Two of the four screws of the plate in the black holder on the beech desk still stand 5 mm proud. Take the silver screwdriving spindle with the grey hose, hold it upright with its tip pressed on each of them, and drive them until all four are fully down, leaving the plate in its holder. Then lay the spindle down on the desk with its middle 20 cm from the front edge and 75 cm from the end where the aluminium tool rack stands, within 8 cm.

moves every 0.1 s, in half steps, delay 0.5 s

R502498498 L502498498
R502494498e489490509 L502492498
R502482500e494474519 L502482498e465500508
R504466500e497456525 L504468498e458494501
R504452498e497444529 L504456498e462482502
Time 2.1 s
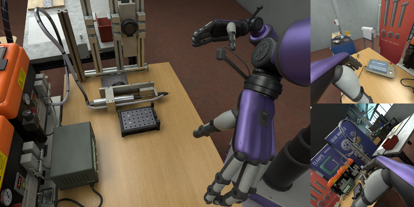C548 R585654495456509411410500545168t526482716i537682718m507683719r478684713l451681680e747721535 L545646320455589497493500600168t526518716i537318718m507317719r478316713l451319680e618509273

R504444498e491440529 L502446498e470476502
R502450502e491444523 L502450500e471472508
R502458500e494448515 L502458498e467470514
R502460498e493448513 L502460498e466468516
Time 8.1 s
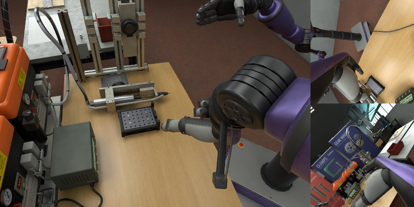C548 R584621495456509411410500544168t526482716i537682718m507683719r478684713l451681680e753680548 L526634340439566544421447470047t527469718i527368720m510424630r483430616l463432604e624539217

L485518530528476495500
L486518532528478495500
L484516534528478495500
L482516534525476493500
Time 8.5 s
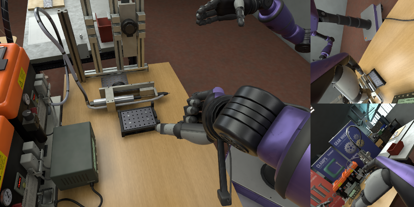C548 R584621495456509411410500545168t526482716i537682718m507683719r478684713l451681680e753680548 L521637346433561543427459445047t527469718i527368720m510424630r483430616l463432604e625542215

L482518536525476493500
L484518538526476495500
L482516538524474495500
L482514536521476493500
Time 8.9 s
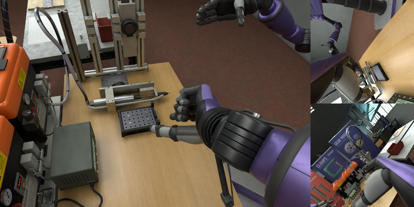C548 R584621495456509411410500545168t526482716i537682718m507683719r478684713l451681680e753680548 L516641353428556540439477424047t527469718i527368720m510424630r483430616l463432604e623547215

L487512530520482496500
L493508523516488498500
L494506519514490498500
L493506523514488496500
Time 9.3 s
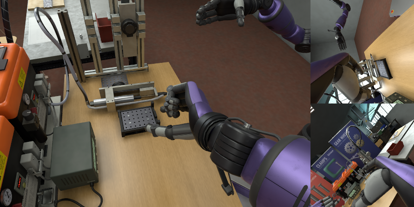C548 R584621494456509411410500545168t526482716i537682718m507683719r478684713l451681680e753680548 L510645360423555534456495410047t527469718i527368720m510424630r483430616l463432604e617553216

L489508525514486496500
L489510525516484496500e452560522
L487512528520482496500
L484514532522480495500
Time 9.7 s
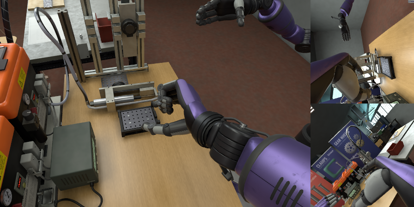C548 R585621494456509411410500544168t526482716i537682718m507683719r478684713l451681680e753680548 L506648366421554529469507405047t527469718i527368720m510424630r483430616l463432604e612558218

L478516539523476493500
L475518543525474493500
L475518547525474493500
L474514553528476495500e472690556
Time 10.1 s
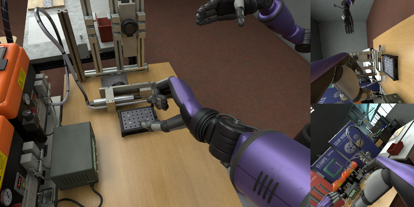C548 R585621495456509411411500545168t526482716i537682718m507683719r478684713l451681680e753680548 L501650372420555524483518403047t527469718i527368720m510424630r483430616l463432604e605564221

L475512557528474495500
L472510556526474495500
L472510554524472495500e475658594
L470508552524472495500e474642604
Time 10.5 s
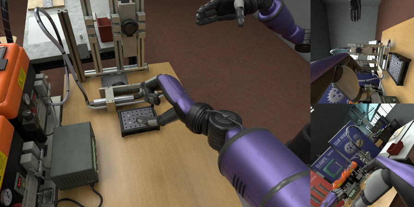C548 R584621495456509411411500545168t526482716i537682718m507683719r478684713l451681680e753680548 L494655381420558517506535406047t527469718i527368720m510424630r483430616l463432604e599592225

L470508556523472493500e477634615
L469508558523472493500e481628625
L468508556521470493500
L470508556519470492500
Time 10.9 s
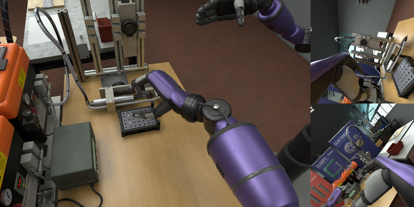C548 R584621495456509411411500545168t526482716i537682718m507683719r478684713l451681680e753680548 L487658392422561510528549417047t527469718i527368720m510424630r483430616l463432604e594623239

L469506558519470494500
L469506558519470494500
L468508556519470494500e492566654
L468506556519468494500e492552654
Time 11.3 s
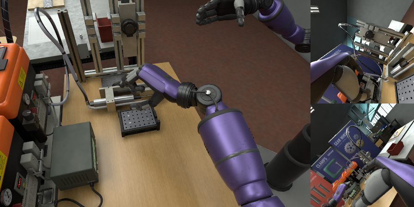C548 R584621495456509411411500545168t526482716i537682718m507683719r478684713l451681680e753680548 L480662403426567502550558435047t527469718i527368720m510424630r483430616l463432604e590647262

L470508556519468494500e494540656
L470510556519468494500
L468510556517468494500
L470516556517468494500
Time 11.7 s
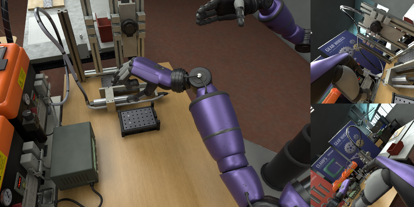C548 R584621495455509411411500545168t526482716i537682718m507683719r478684713l451681680e753680548 L472665415432573496567560457047t527469718i527368720m510424630r483430616l463432604e588663290

L471520558517468494500
L471528558518468496500e496480639
L468536556516470498500e486464620
L463550549512478499500e490464600
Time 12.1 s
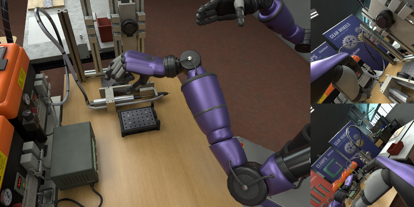C548 R584621495455509411411500545168t526482716i537682718m507683719r478684713l451681680e753680548 L465668427440579491579559484047t527469718i527368720m510424630r483430616l463432604e587669321

L462556539508488499500e495470579
L473550523506496501500e498480551
L483532512
L494514501
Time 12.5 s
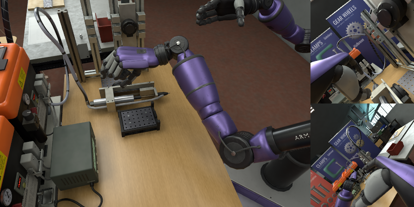C548 R585621495455509411411500545168t526482716i537682718m507683719r478684713l451681680e753680548 L458675440447584488583554512047t527469718i527368720m510424630r483430616l463432604e586666348

hold
hold
hold
hold
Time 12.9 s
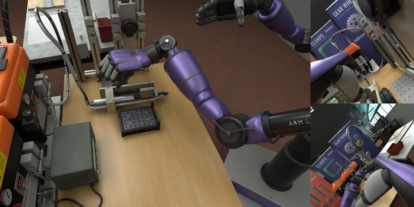C548 R584621495456509411410500545168t526482716i537682718m507683719r478684713l451681680e753680548 L451685446449585487583553519047t527469718i527368720m510424630r483430616l463432604e586662359

hold
L504498498
L504498496
hold
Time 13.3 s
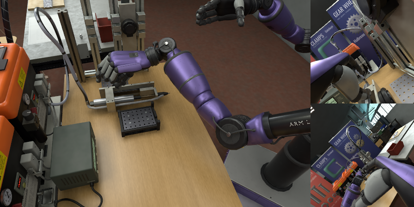C548 R584621495456509411410500544168t526482716i537682718m507683719r478684713l451681680e753680548 L451685446448585488582553519047t527469718i527368720m510424630r483430616l463432604e586663358

L502498498
hold
hold
L499506494
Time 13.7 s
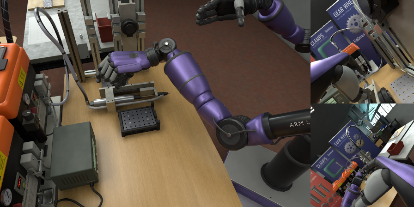C548 R584621495456509411410500545168t526482716i537682718m507683719r478684713l451681680e753680548 L451685446448585488582553519047t527469718i527368720m510424630r483430616l463432604e586663357

L494518487
L494538485
L497552488500500500500
L501556494
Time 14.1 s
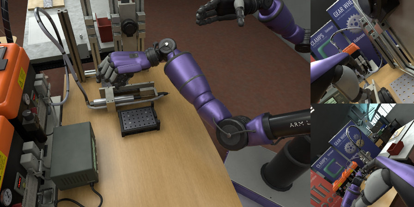C548 R585621495456509411410500545168t526482716i537682718m507683719r478684713l451681680e753680548 L451686446448585488583553519047t527469718i527368720m510424630r483430616l463432604e586663357

L502548498
L502538498
L504530498
L504528498t497501500
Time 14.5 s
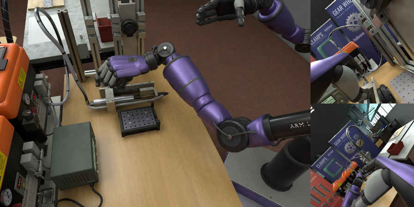C548 R584621495456509411410500545168t526482716i537682718m507683719r478684713l451681680e753680548 L450694444449585488583553519047t527469718i527368720m510424630r483430616l463432604e588665356

L504526498
L504522498t497503500
hold
Lt497507501
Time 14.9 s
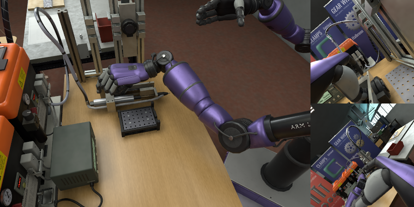C548 R584621495456509411410500545168t526482716i537682718m507683719r478684713l451681680e753680548 L450703444448585488583553519046t528468718i527368720m510424630r483430616l463432604e590666357

Lt498508501
Lt498500501i499502500
Lt499492500i499505500
L501512494t500491500
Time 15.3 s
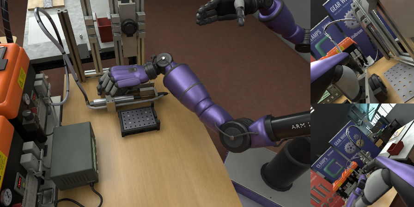C548 R585621495456509411410500545168t526482716i537682718m507683719r478684713l451681680e753680548 L450705444450586489583552519042t527464717i527368720m510424630r483430616l463432604e590666357

Lt500492500i500506500
Lt500493500i500506500
Lt500492500i500506500
Lt500492500i500506500
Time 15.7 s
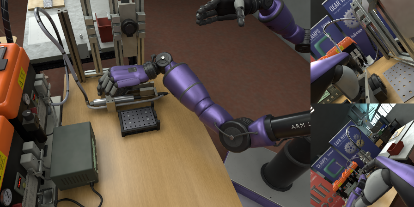C548 R585621495456509411410500545168t526482716i537682718m507683719r478684713l451681680e753680548 L451705444450586489584551520040t526463718i526369720m511424630r483430616l463432604e590666358

Lt499491499i499506500
Lt499491499i499506500
Li500501499
hold
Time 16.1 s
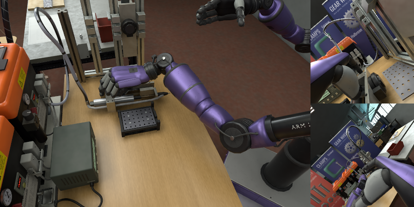C548 R585621495456509411410500545168t526482716i537682718m507683719r478684713l451681680e753680548 L451706444450586489584551519032t527458718i527376720m511424630r483430616l463432604e590667357

hold
Li500501500
Li499500500
Lt500497499i500502500
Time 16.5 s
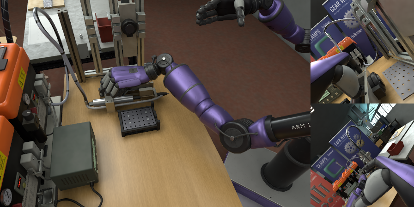C548 R585621495456509411410500545168t526482716i537682718m507683719r478684713l451681680e753680548 L451706444450586489583552519028t527455718i526377720m511424630r483430616l463432604e591667357

Lt501485496i501514497m500500497r500500497l500500497
Lt502473493i503525494m500501494r500500495l500500495
Lt502467491i504530492m500501494r500500495l501499495
Lm500500494r500500495l501499496
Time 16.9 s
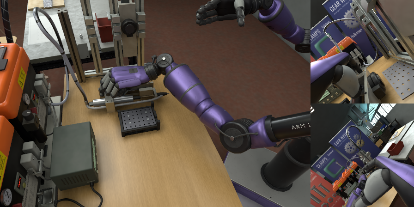C548 R585621495456509411410500545168t526482716i537682718m507683719r478684713l451681680e753680548 L451706444450586489584552519028t527454718i527376720m511424630r483430616l463432604e591667357

Lm500500494r500499495l501499496
Lm500500495r499499495l501499496
Lm500500495r499499495l500499496
Lm500500495r499499495l500499496
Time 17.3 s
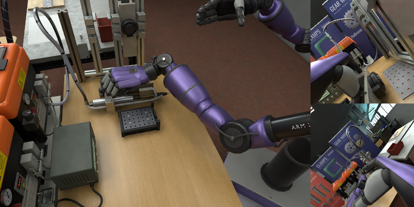C548 R585621495456509411410500545168t526482716i537682718m507683719r478684713l451681680e753680548 L451706444450586488583552519023t527451717i527380719m511425624r483430611l463431600e591667357

L499498494501500506500m500500495r500499495l500499496
L501492494503500510500m500499496r500498496l500499497e492492503
L507482491506500513500e495498495
L513470488508502515500m500498498r499498498l500498498e503506490
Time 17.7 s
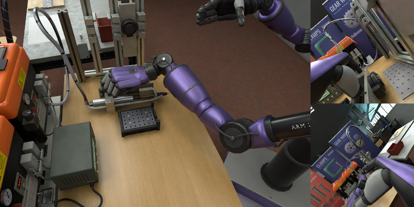C548 R585621495456509411410500545168t526482716i537682718m507683719r478684713l451681680e753680548 L451706444450586488583552519023t527451717i527380719m511424617r483429605l463429594e591667357

L517462490511502521500e510512483
L519458492513502525500m500498499r499497499
L522458495513504525500
L521452493513502523500
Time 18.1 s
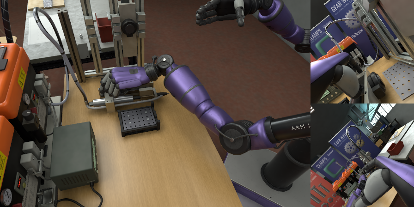C548 R584621495456509411410500544168t526482716i537682718m507683719r478684713l451681680e753680548 L451706443448585491582553521023t527451717i528379719m511423611r483428600l462428590e591668355

L521454491513502523500
L521454491513504523500
L523456491513502523500
L525454493511502523500
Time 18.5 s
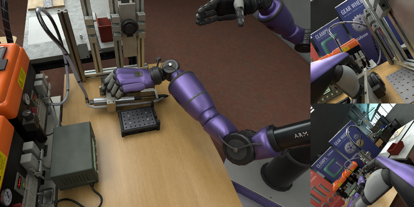C548 R584621495456509411410500544168t526482716i537682718m507683719r478684713l451681680e753680548 L454701442437578500575561526024t528451717i527380719m511421610r482425598l461426589e594673346

L524456495509504523500
L521460493509504521500
L517466494508504517500
L516470496506504515500t507467491i503524493r500500499e492494499
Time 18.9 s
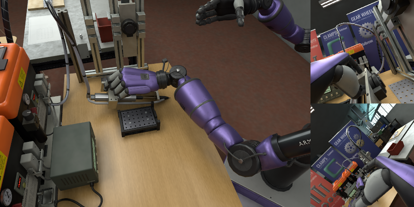C548 R584621495456509411410500544168t526482716i537682718m507683719r478684713l451681680e753680548 L457693441427568510567568531025t526452718i527382719m511421610r482425598l461426589e598678338

L514476498e488492503
L510482497
Lt505467490i503526492
hold
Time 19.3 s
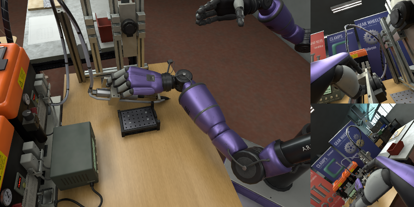C548 R584621495456509411410500544168t526482716i537682718m507683719r478684713l451681680e753680548 L460687441421559516560572535024t524452718i527383719m511421610r482425598l461426589e601680333

hold
L508482497503502510500
L509480495505504511500
L513478492509506511500
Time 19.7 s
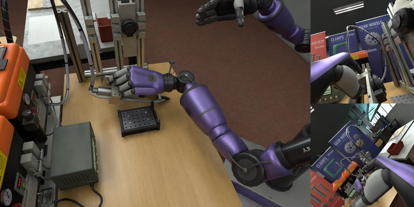C548 R584621495456509411410500545168t526482716i537682718m507683719r478684713l451681680e753680548 L461686441420557516559573535024t523453718i527383719m511421610r482425598l461426589e600679332

L515474490514508512500
L517472492516510514500
L519470492518510516500
L521466491518510518500
